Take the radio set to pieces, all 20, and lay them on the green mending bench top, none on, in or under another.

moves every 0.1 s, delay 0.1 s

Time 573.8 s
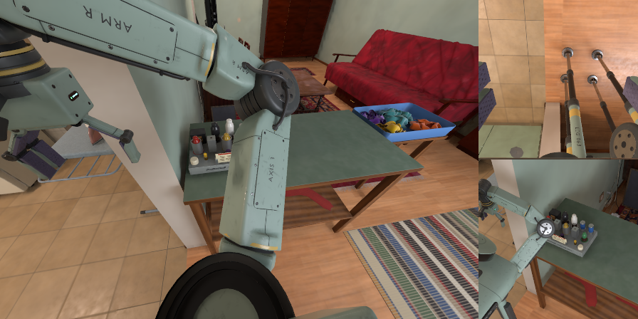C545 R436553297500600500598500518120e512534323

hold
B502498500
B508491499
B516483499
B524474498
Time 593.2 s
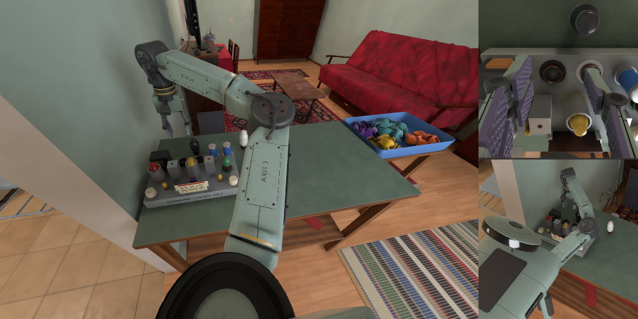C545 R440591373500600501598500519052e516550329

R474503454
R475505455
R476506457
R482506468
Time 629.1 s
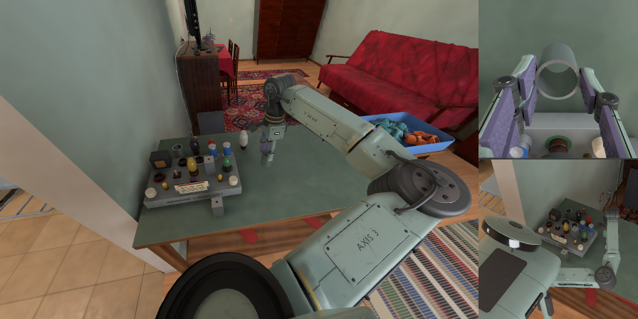C545 R528610364500600500519500402041e575562288

R500514500
R500508500
R500504500
R500502500500500500515
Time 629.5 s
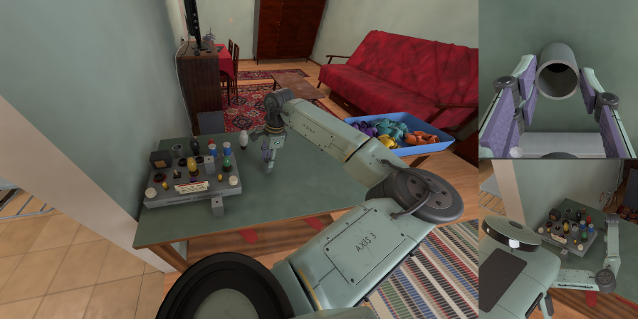C545 R529617364500600500519500402041e576566287

R500502500500500500510
hold
hold
hold
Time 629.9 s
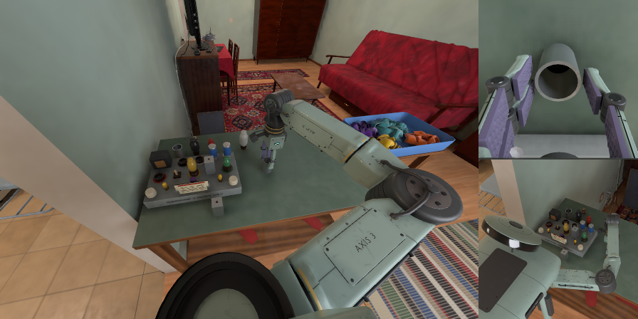C545 R529618364500600500519500402052e576567287

hold
R498490499
R493479498
R482469497
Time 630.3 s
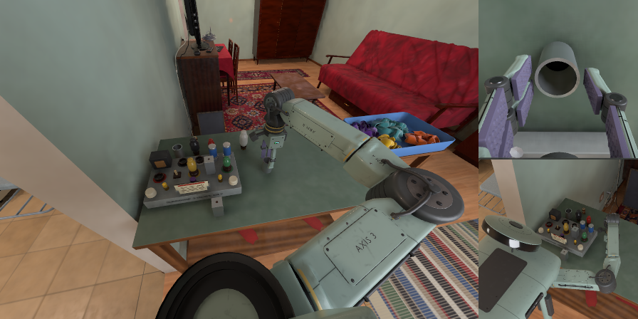C545 R528615364500600500519500402052e576566287

R470467495
R460470493
R454475491500500500489
R452481490
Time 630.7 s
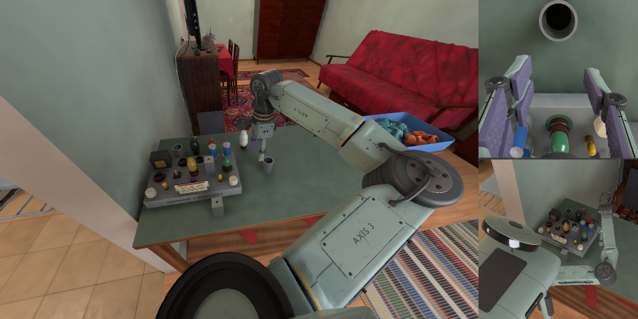C545 R515603361500600500519500402052e572559291

R451485490
R450489491
R450491491
R449492490
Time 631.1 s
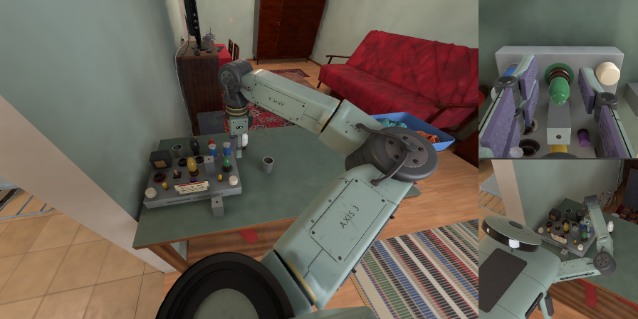C545 R495597357500600501519500402041e565552299

R449493490
R448494490
R449496491
R450497491
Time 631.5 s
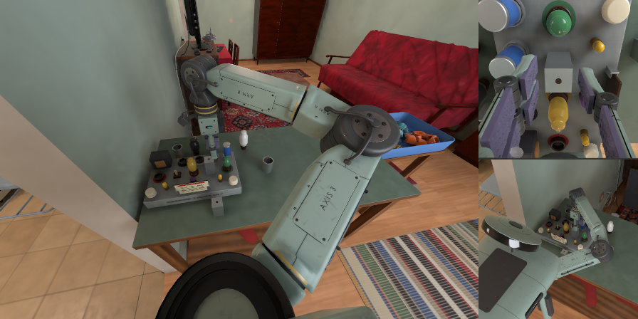C545 R474594353501600500519500402041e553548309

R453498491
R465499493
R478500496
R490500498
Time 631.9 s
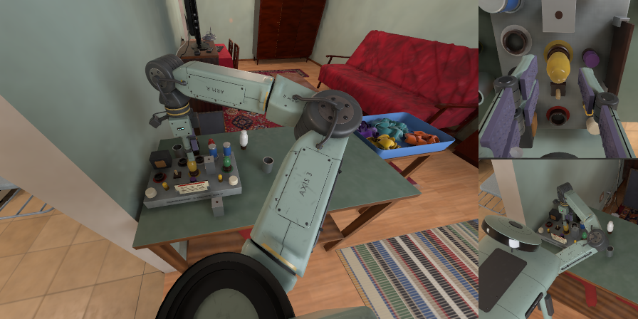C545 R457593350501600500519500402041e541544317

hold
R500500500
hold
R500501500
R500508500
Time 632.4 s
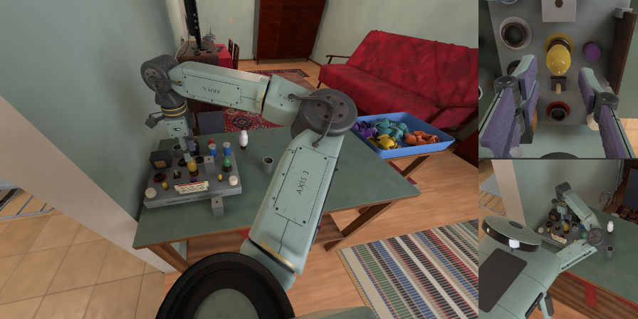C545 R455594350500600500519500402041e539544318

R500517500
R500527500
R500533500
R500528500
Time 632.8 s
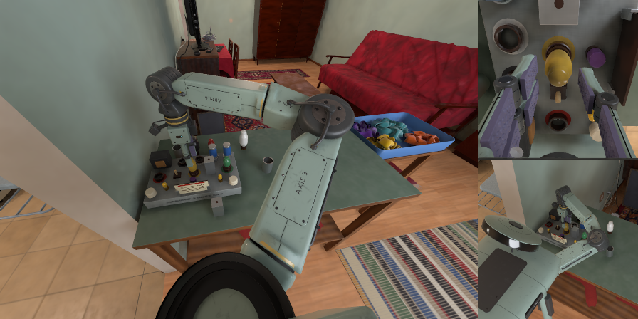C545 R455602350500600500519500402041e540547319

R500519500
R500510500
R500505500
R500502500
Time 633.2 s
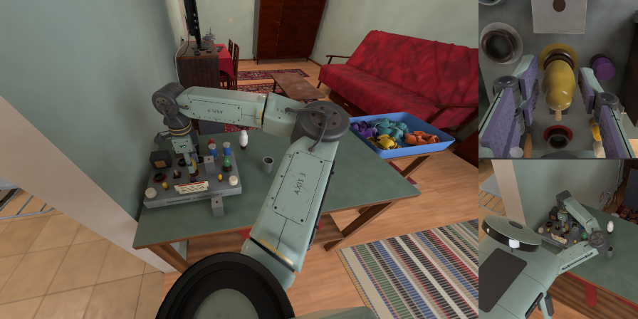C545 R455609350500600500519500402041e541551320

hold
R500500500500500500480
hold
hold
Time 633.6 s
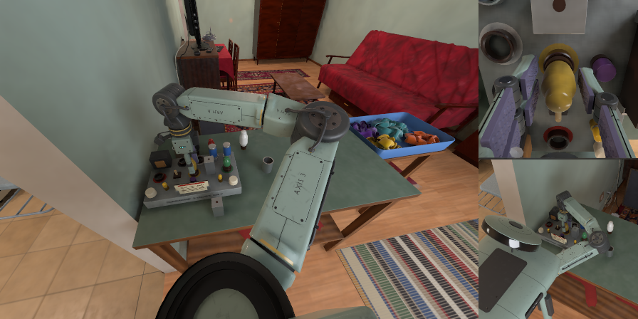C545 R455609350500600500519500402038e541551320

hold
hold
hold
hold
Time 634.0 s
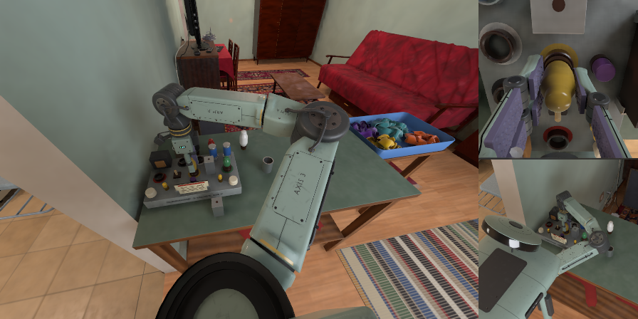C545 R455609349500600500519500402029e541551320

hold
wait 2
R500497501
R500493501
R500486500
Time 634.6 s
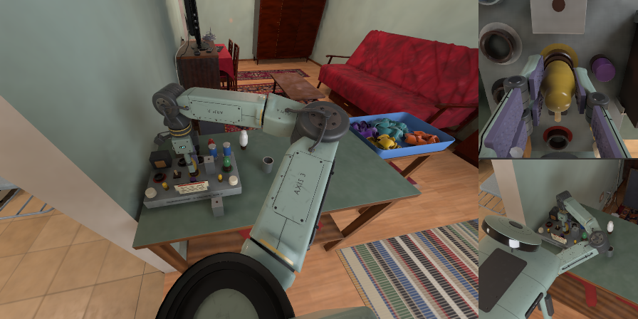C545 R455609349500600500519500402028e541551320

R500478500
R500476500
R500484500
R500492500
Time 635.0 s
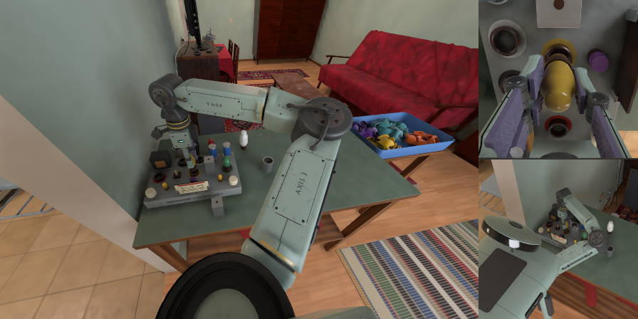C545 R455603350500600501519501402028e540548319

hold
hold
hold
R500489500
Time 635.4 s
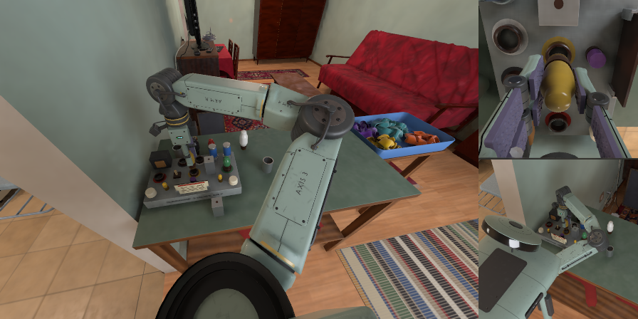C545 R455600349500600500519500402028e540547319

R501477502
R506464510
R513462520
R521468532
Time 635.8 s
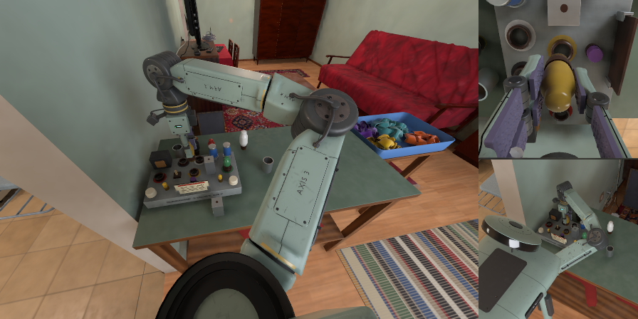C545 R457590352500600500519500402028e539544318

R527481540
R530494545
R531503546
R530512545
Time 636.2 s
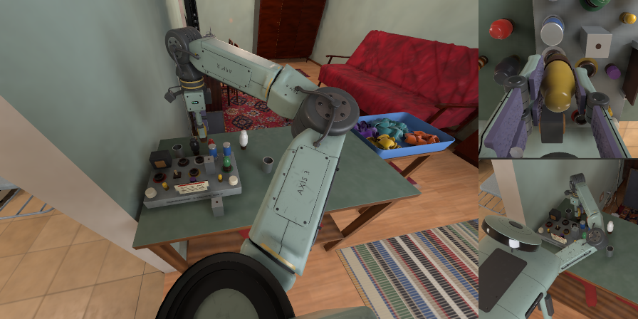C545 R468583369500600500519500402028e539543317

R528518543
R527526541
R525532537
R521541532
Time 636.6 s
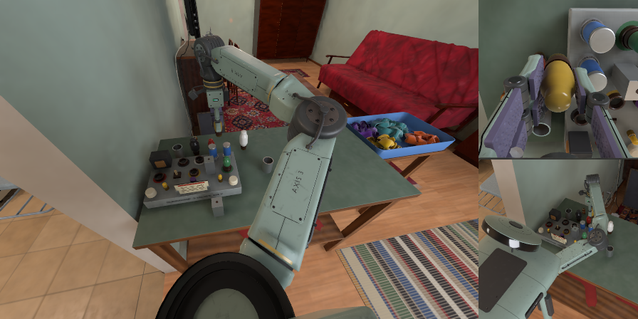C545 R479591386500600499519499402028e538549320

R516548525
R509552515
R504549507
R501539502
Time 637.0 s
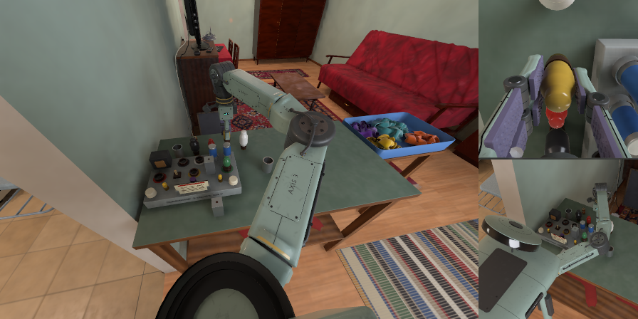C545 R485610395500600500519500402028e539558323

R500526500500500500500
R500515500
R500508500
R500503500
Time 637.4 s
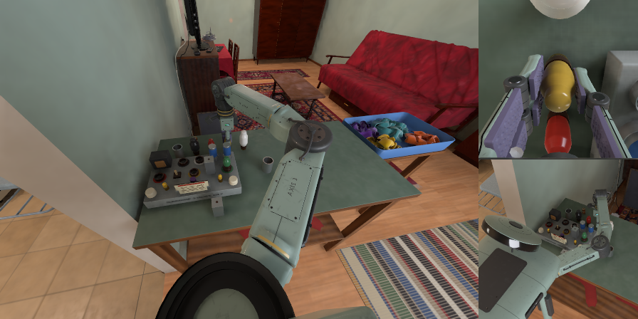C545 R485620395500600500519500402028e540564324

R500502500500500500515
R500501500500500500513
hold
hold
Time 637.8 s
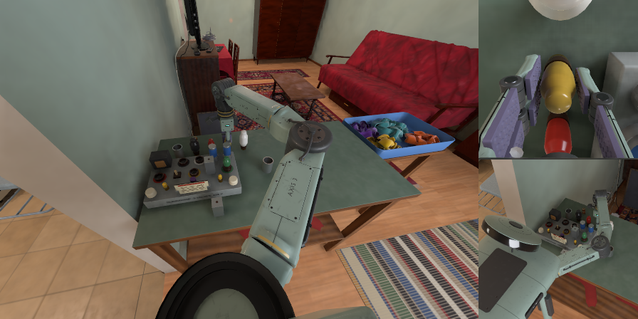C545 R485621395500600500519500402037e540565324

hold
hold
R500490500
R500477500
R499461500
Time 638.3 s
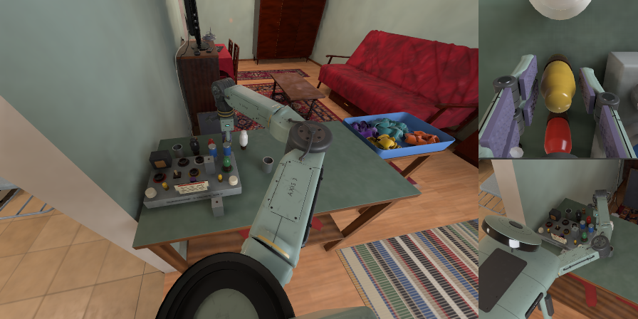C545 R485620395500600500519500402041e540564324

R499453498
R496454493
R493465485
R485476472
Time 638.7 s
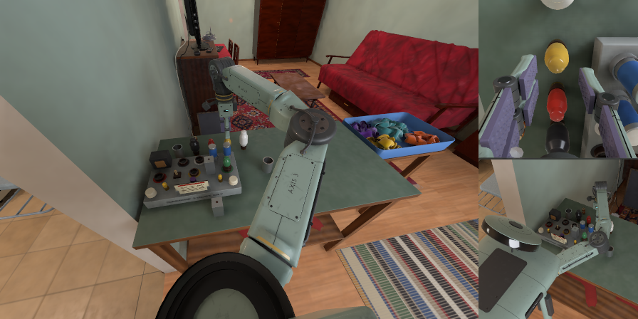C545 R485602394500600500519500402041e538556323

R479484460
R477491454
R478497456
R484503468
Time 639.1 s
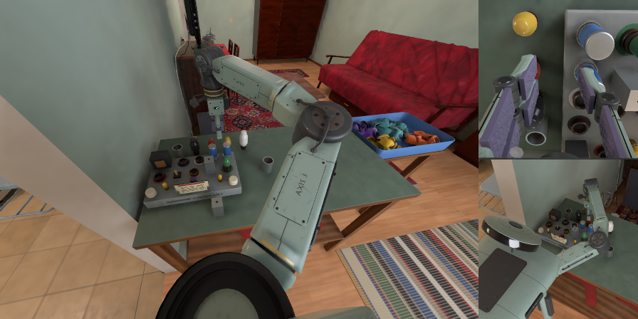C545 R477594380500600501519501402041e542550319

R489506480
R495505491
hold
hold
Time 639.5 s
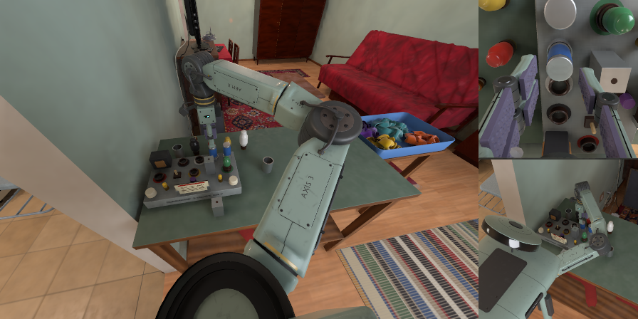C545 R472596370500600500519500402041e544550317

hold
R500506500
R501513500
R501521500
